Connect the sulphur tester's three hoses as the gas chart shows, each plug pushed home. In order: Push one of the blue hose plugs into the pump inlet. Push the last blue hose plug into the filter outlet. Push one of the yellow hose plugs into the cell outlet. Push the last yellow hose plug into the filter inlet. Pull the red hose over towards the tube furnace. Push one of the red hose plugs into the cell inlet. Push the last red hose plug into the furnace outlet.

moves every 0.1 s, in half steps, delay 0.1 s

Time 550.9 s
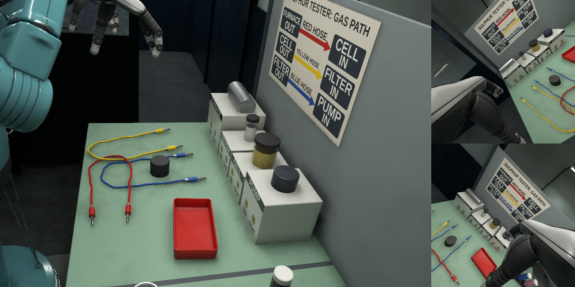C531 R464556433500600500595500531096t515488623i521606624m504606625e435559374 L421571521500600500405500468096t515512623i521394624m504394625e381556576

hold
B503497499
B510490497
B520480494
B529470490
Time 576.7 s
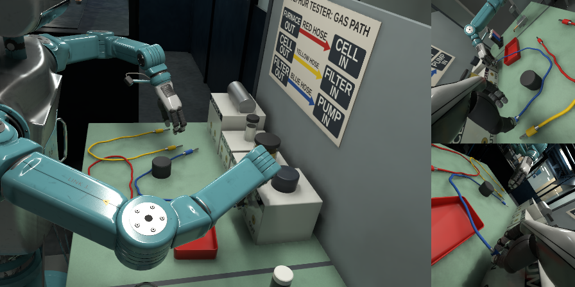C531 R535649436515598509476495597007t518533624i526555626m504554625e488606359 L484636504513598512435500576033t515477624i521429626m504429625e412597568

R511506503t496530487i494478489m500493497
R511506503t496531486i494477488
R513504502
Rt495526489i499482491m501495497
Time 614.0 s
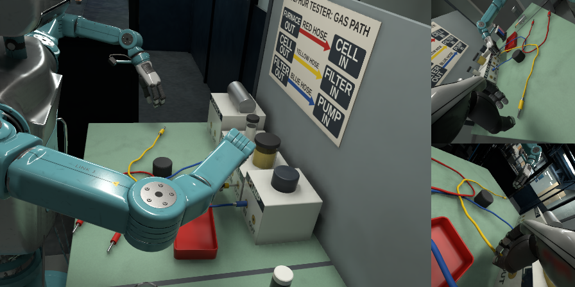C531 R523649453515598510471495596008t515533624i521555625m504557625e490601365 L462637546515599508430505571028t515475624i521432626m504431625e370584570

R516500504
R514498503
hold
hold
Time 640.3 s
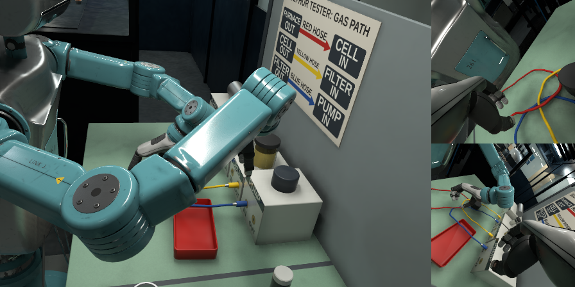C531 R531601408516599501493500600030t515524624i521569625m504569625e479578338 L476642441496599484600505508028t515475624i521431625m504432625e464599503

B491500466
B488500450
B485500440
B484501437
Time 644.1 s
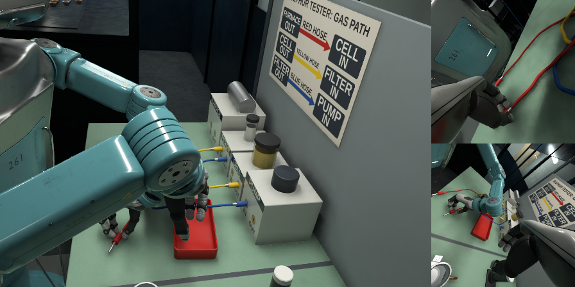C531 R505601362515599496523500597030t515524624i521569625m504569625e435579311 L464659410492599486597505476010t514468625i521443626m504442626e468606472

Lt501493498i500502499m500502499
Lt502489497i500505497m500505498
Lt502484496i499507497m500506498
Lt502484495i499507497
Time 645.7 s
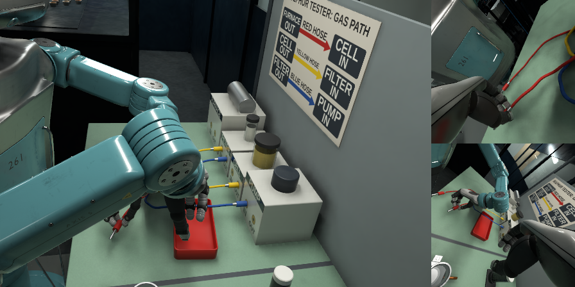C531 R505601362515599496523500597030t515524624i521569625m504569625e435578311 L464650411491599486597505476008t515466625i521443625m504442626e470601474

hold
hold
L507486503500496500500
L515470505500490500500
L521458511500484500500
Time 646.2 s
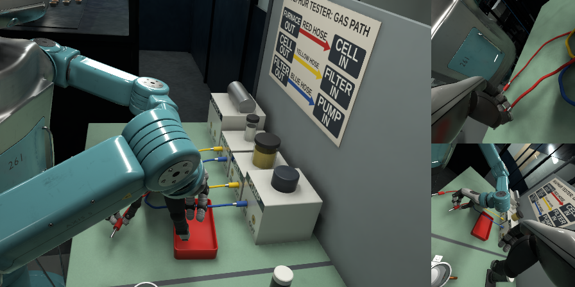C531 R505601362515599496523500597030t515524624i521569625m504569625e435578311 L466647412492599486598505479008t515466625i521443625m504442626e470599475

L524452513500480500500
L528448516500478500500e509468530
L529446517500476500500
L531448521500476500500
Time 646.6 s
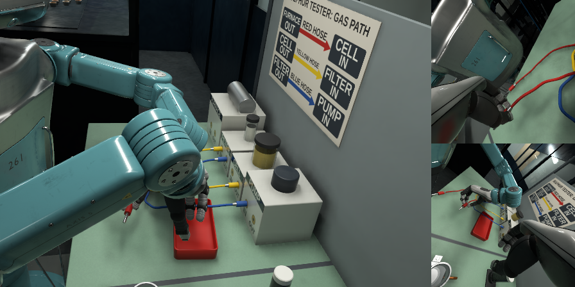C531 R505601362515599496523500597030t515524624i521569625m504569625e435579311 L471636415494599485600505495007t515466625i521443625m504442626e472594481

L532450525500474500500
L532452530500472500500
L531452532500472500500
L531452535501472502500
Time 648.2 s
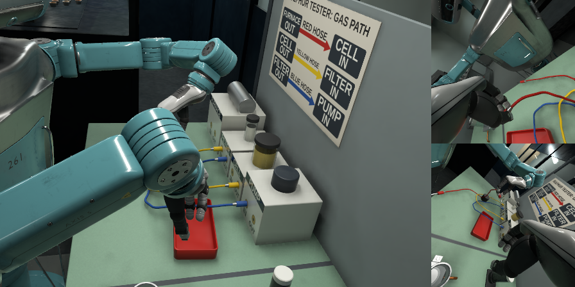C531 R505601362515599496523500597030t515524624i521569625m504569625e435578311 L490610440504599484584505555007t515466625i521444625m504442626e469582511

hold
hold
L501484513500492500500
L502468527500482500500
L501456539500476500500
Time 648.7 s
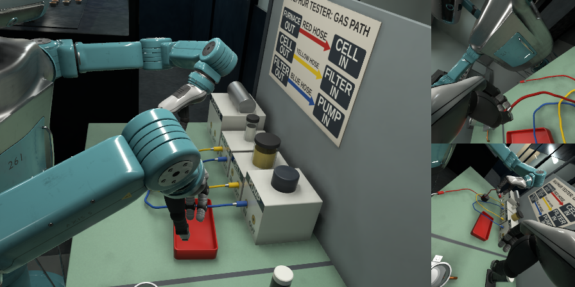C531 R505601361515599496523500597030t515524624i521569625m504569625e435578311 L490608441505599484582505558007t515466625i521444625m504442626e468580514

L501452544501472502500
L501450551500468500500
L500454558500466500500t501493498e467478562
L497460565500464500500
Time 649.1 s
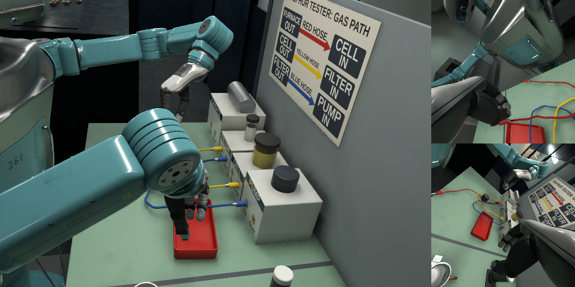C531 R505601361515599496523500597030t515524624i521569625m504569625e435579311 L490598451508599485568505574000t515457623i521448624m504447624e462576525

L496466566501464502500t500501502i500501502m500502502
L496468566500464500500t500500501i500501501
L496472566500464500500t500502501i500500499m500499501
L495478564500468500500t501494498i499505498m500502499e452492552
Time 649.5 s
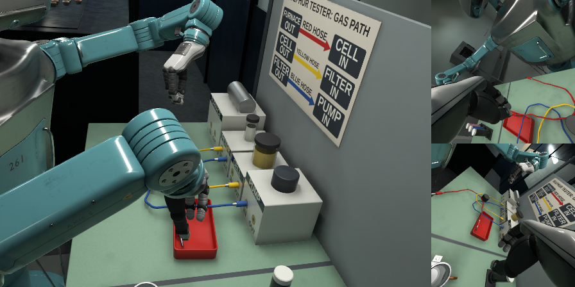C531 R505601362515599496523500597030t515524624i521569625m504569625e435579311 L489591465512599488546505589000t515459624i521448626m504449626e453575538

L494484560500472500500t502489497i499507498m500503498
L493490551500474500500t502487496i499509497m500504498
L494494541501480502500
L498496524501488502500
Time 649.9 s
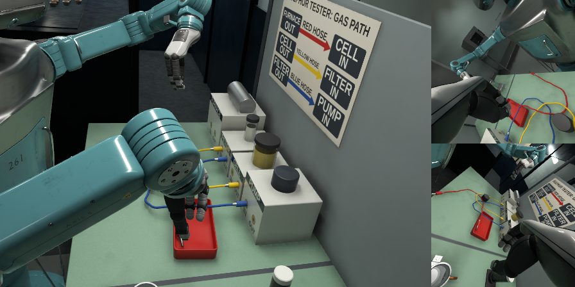C531 R505601362515599496523500597030t515524624i521569625m504569625e435579311 L488588477514599491527505596000t514456624i521448625m504450625e445575546

L501498509500496500500
hold
hold
L501510486501510502500t502490496
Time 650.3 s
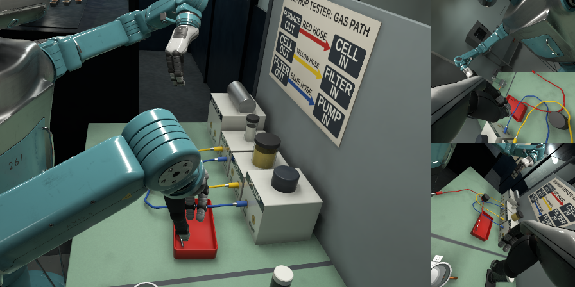C531 R505601362515599496523500597030t515524624i521569625m504569625e435579311 L488588479514599491524505597000t514456624i521448625m504450625e444575547

L499518472503520501500t502496498i500503499m500498500
L499526461503528501500t501508500i500490501m500491501
L497532457503534501500t501517501i500487501m500485502
L497542453503536501500i500487500m500487500
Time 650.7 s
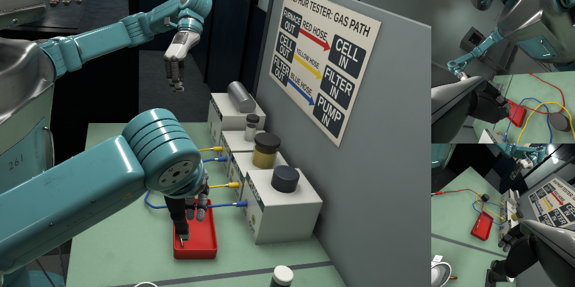C531 R505601362515599496523500597030t515524624i521569625m504569625e435579311 L488592473512599491538504592001t515460624i521444626m504444625e450576541

L498548450503538501500i500492499m500492499e538510458
L498558450503540501500t500504500
L498564450504540500500
L499574452504538500500
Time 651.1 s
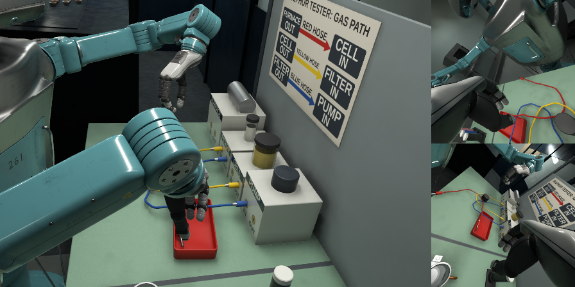C531 R504601362515599496523500597030t515524624i521569625m504569625e435578311 L487603463509599490563502578024t515473625i521433625m504433625e458580532

L500576451503536501500e535526450
L501580455503534501500
L501580460503532501500
L501580464503530501500
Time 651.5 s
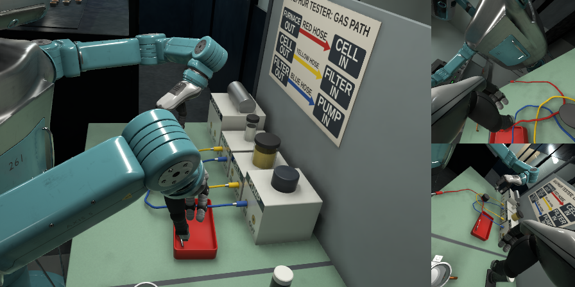C531 R505601362515599496523500597030t515524624i521569625m504569625e436579311 L487619453506599491580501559025t515473625i521433625m504433625e465586522

L499578468503528501500
L501576471502524499500e513528459
L503572477502520499500
L501566483502516499500
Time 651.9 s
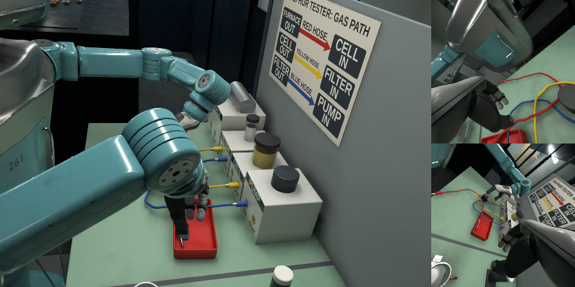C531 R505601362515599496523500597030t515524624i521569625m504569625e435578311 L488635447503600491590501543025t515473625i521433625m504433625e468593513

L502558487502512499500
L500536493
hold
L500500500
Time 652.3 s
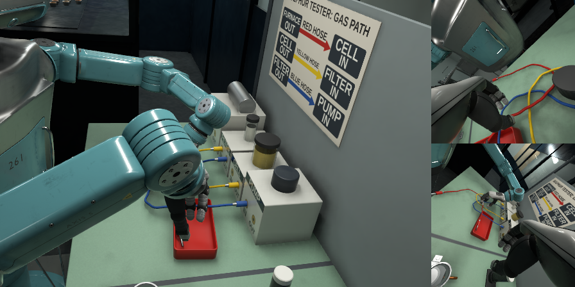C531 R505601362515599496523500597030t515524624i521569625m504569625e435578311 L488645444503600492593500536025t515473625i521433625m504433625e469597510

hold
hold
hold
L500508500500502500500
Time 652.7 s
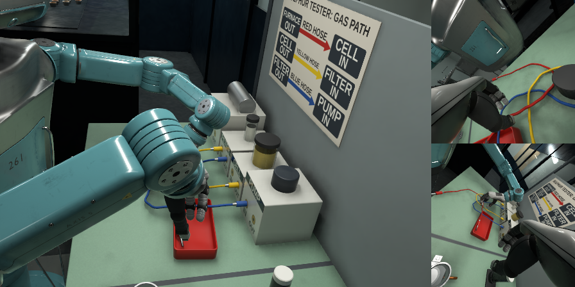C531 R505601362515599496523500597030t515524624i521569625m504569625e435578311 L488645444503600492593500536025t515473625i521433625m504433625e469597510

L500520500500506500500
L502530499500508500500
L502534499500508500500
L501532502500506500500
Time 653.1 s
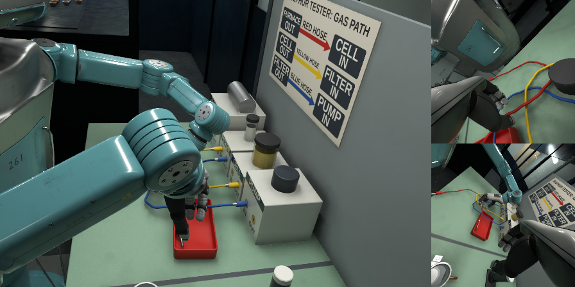C531 R505601362515599496523500597030t515524624i521569625m504569625e435578311 L488650444503600492595500532025t515473625i521433625m504433625e469600508

L501526502500504500500
L500514500
L500504500500502500500
L500500500e502492499
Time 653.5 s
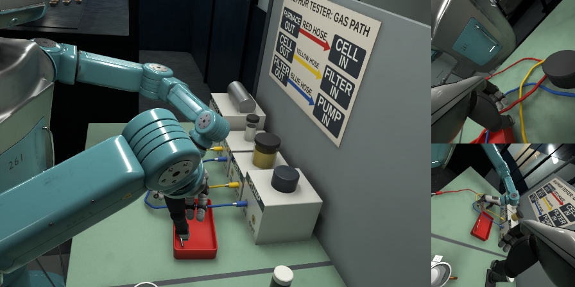C531 R505601362515599496523500597030t515524624i521569625m504569625e435578311 L488654444503600492595500530025t515473625i521433625m504433625e469601507

hold
hold
hold
Lt500493500i500504501m501504501
hold
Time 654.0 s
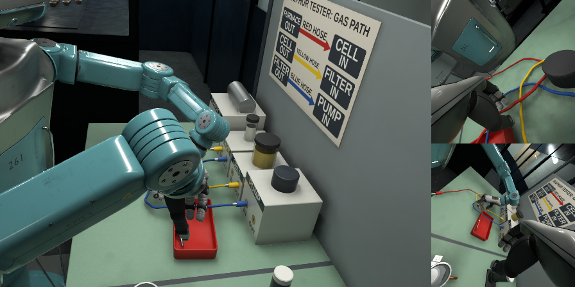C531 R505601362515599496523500597030t515524624i521569625m504569625e435578311 L488654444503600492596500529023t515472625i521434625m504434625e469600507

Lt500494500i500505500m500505500
Lt500495500i500508500m500506500
Lt500495500m500505500
Lt500495500i500507500m500505500
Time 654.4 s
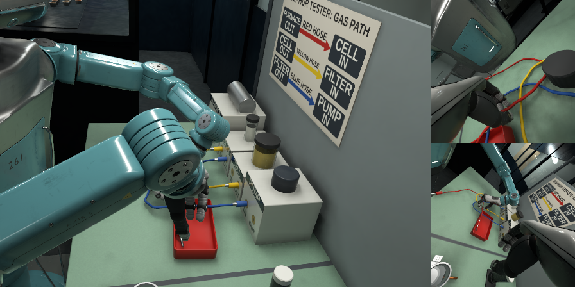C531 R505601362515599496523500597030t515524624i521569625m504569625e435578311 L488654444502600492596500529008t515464625i521442626m504441626e469600507

Lt500495500i500508499m500506500
Lt500495500i500508499m500506500
Lt500494500i500507499m500506500
Lt500493499i500506498m500507499
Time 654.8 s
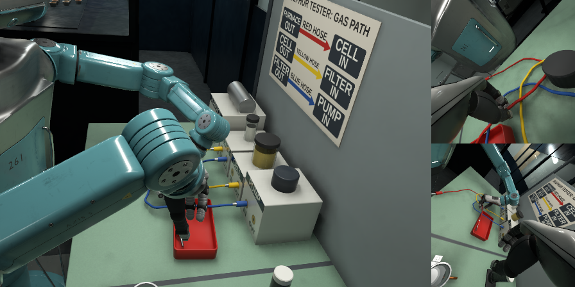C531 R505601362515599496523500597030t515524624i521569625m504569625e435578311 L488654444502600492596500529000t516462626i521448626m504446626e469600507

Lt500496499i500504499m500507499
Lt500492497i499506498m500504498
Lt500488496i499509497m500504497
Lt501485495i499510496m501505496
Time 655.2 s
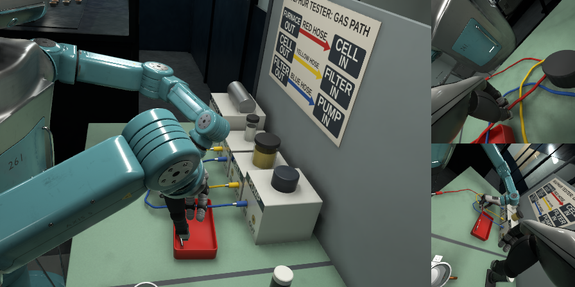C531 R505601362515599496523500597030t515524624i521569625m504569625e435578311 L488654444502600492596500529000t515462626i521449626m504448626e469600507

Lm501505497
hold
hold
hold
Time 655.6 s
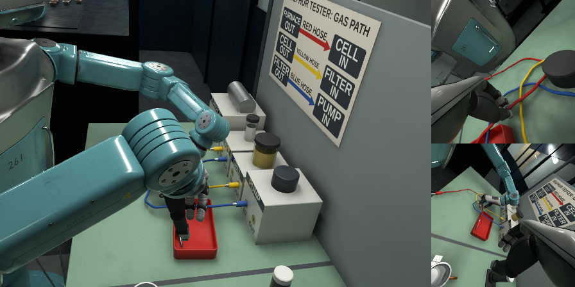C531 R505601362515599496523500597030t515524624i521569625m504569625e435578311 L488654444503600492596500529000t516461625i522449626m504448626e469600507

hold
L500490500495498499500
L499480503488498496500
L499472505482498494500
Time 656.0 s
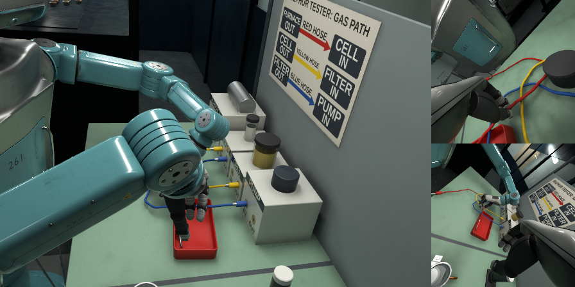C531 R505601362515599496523500597030t515524624i521569625m504569625e435578311 L488652444504599488595500530000t516461625i522449626m504448626e469600509

L498468508480498494500
L497464511478496495500
L496460512477494493500
L495458515476492491500
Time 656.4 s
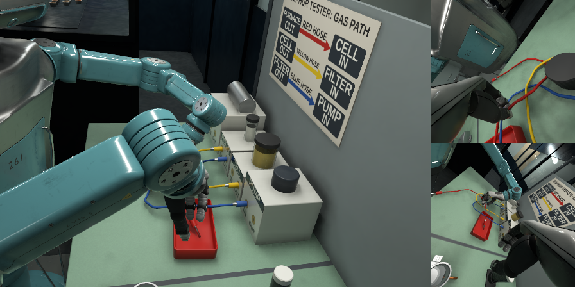C531 R505601362515599496523500597030t515524624i521569625m504569625e435578311 L488644446509596473594500533000t516461625i522449626m504449626e465600519

L493456516476492491500
L493458519479490492500
L492462521480490494500e473490552
L492468521484492496500
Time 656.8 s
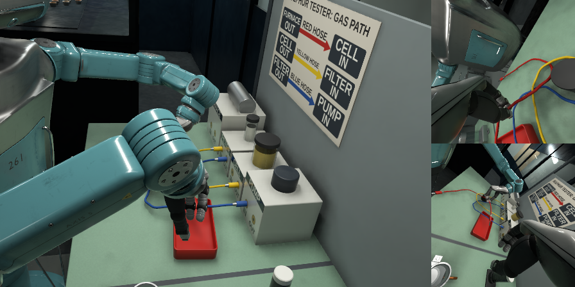C531 R505601362515599496523500597030t515524624i521569625m504569625e435579311 L486636449518590459592500539000t516461625i522449626m504449626e460599530

L492472517488492496500
L496484509
L498494504497498499500
L500500500
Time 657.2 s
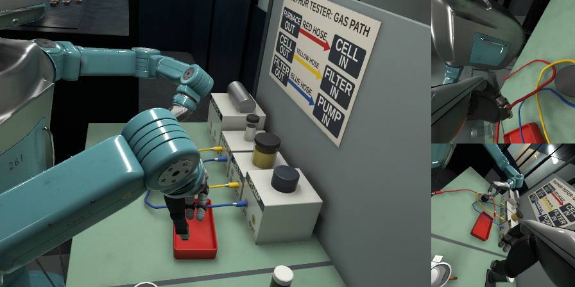C531 R505601362515599496523500597030t515524624i521569625m504569625e435579311 L485632451521587455590500543000t516461625i522449626m504449626e456598535

hold
hold
hold
hold
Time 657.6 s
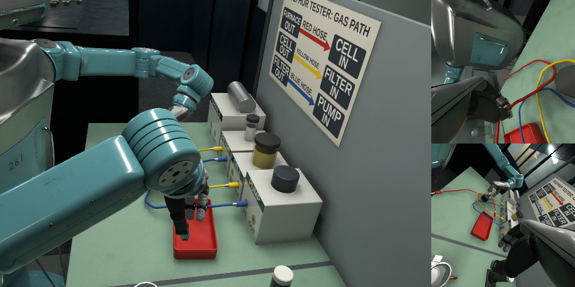C531 R505601362515599496523500597030t515524624i521569625m504569625e435579311 L485632451521587455590500543000t516461625i522449626m504449626e456598535

L501492506497494499500
L501486513497486499500
L501480521497480499500
L503478524496476498500
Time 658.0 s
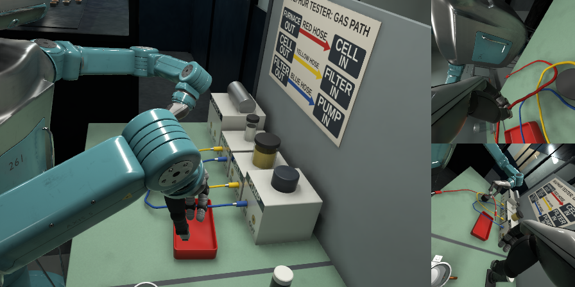C531 R505601362515599496523500597030t515524624i521569625m504569625e435579311 L486629454525586456586500550000t516461625i522449626m504449626e454597539

L502476527496472498500
L502476529496470498500
L501476532496468498500
L499478533499466498500
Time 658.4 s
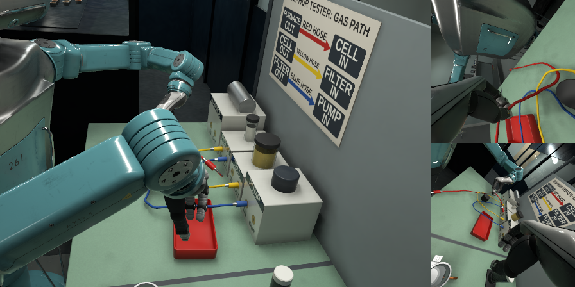C531 R505601362515599496523500597030t515524624i521569625m504569625e435579311 L487624460536584460574500568000t516461625i522449626m504449626e446595547

L497480534499466498500
L497484534499464498500
L497488537498462501500
L497488537498462501500
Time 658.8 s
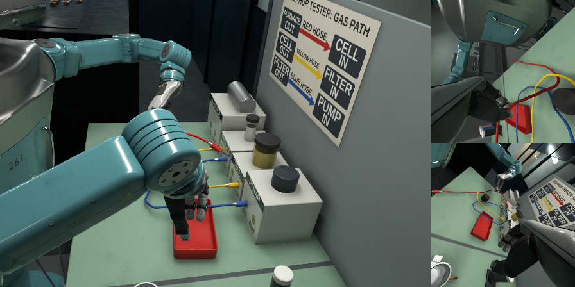C531 R505601362515599496523500597030t515524624i521569625m504569625e435579311 L486621468546584471553500585000t516461625i522449626m505449626e436592554

L497490537500462500500
L496490535500464500500
L496490535500464500500
L496492535500466500500
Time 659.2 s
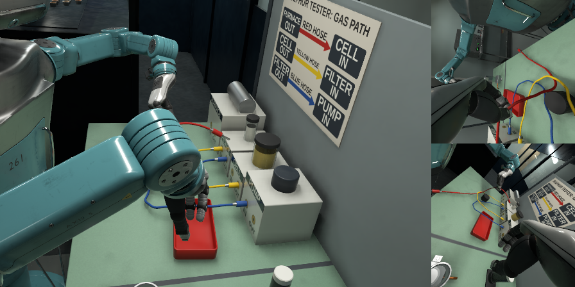C531 R505601362515599496523500597030t515524624i521569625m504569625e435579311 L486619476552584484529501596000t516461625i522449626m505449626e426590559

L495494534500466500500
L494496529500468500500
L493496527500472500500
L495498526500474500500
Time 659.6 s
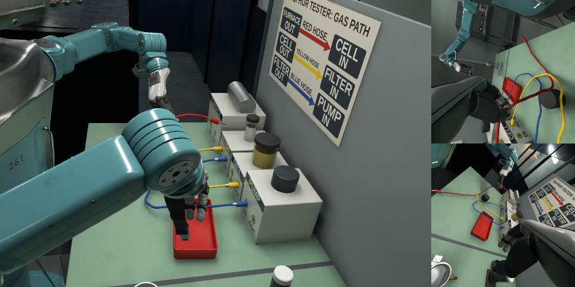C531 R505601362515599496523500597030t515524624i521569625m504569625e435579311 L485618483555584496506501600000t516461625i522449626m505449626e418588562

L495500522500478500500
L494500518500482500500
hold
hold
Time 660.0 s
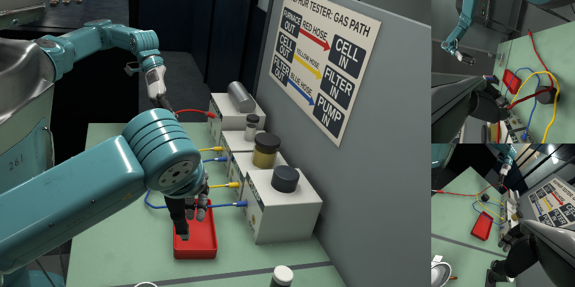C531 R505601362515599496523500597030t515524624i521569625m504569625e435579311 L484617487555584503493501600000t516461625i522449626m505449626e413587563

L501500502
hold
hold
hold
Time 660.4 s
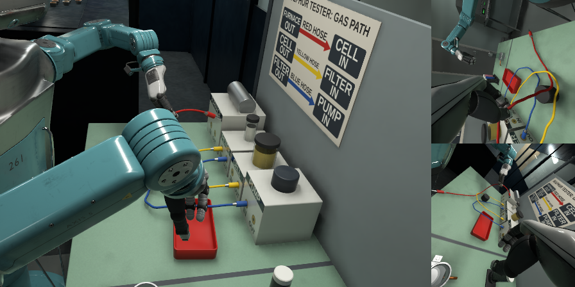C531 R505601362515599496523500597030t515524624i521569625m504569625e435579311 L484617487555584503493501600000t516461625i522449626m505449626e413587563

hold
L499500498500498500500
hold
hold
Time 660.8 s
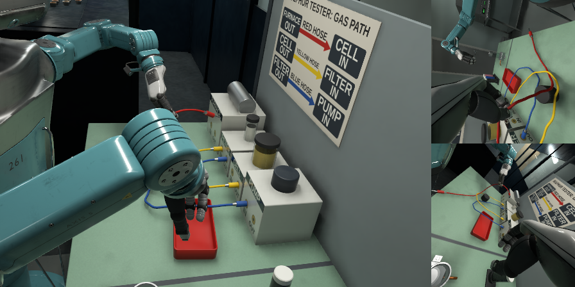C531 R505601362515599496523500597030t515524624i521569625m504569625e435579311 L484617487555584503492501600000t516461625i522449626m505449626e413587563

L500500507501496502500
L499500514501490506500
L503502520498484508500
L504504521498482508500
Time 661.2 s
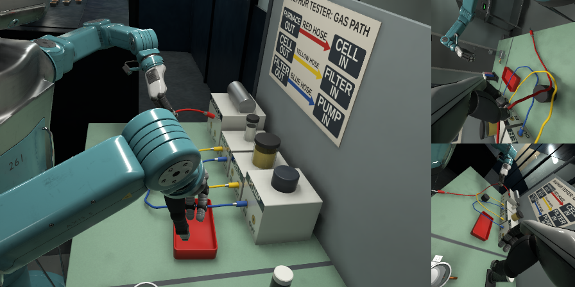C531 R505601362515599496523500597030t515524624i521569625m504569625e435579311 L484618489551586507486501599000t516461625i522449626m505449626e412587563

L503508524498480508500
L502512527499478510500
L503516531497476511500
L502516534496474509500
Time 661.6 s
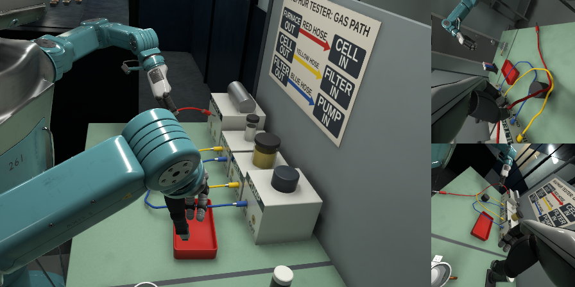C531 R505601362515599496523500597030t515524624i521569625m504569625e435579311 L484620495544589513471501596000t516461625i522449626m505449626e410587564

L503518536498472508500
L503522536500472507500
L505528539499470505500
L506532541497470507500
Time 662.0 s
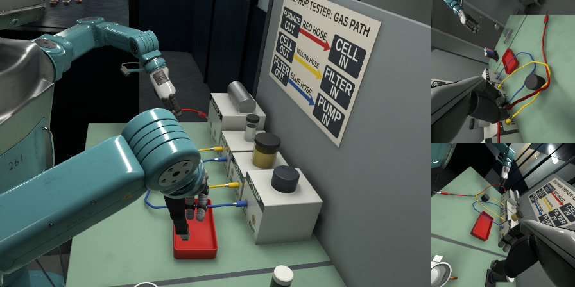C531 R505601362515599496523500597030t515524624i521569625m504569625e435579311 L485625503535591519452500588000t515461625i522449626m505449626e406586564

L506538545499468505500
L506546545498468504500
L507550542497470502500
L507552538497474502500
